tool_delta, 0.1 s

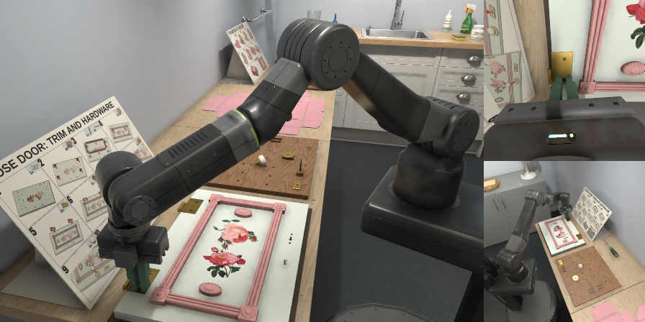R -188 526 518, 0 100 0, 99 0 -15, 8. Base. Camera 545, 0 46 89, 100 0 0

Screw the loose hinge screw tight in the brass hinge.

R500500499500500551492 B500500500
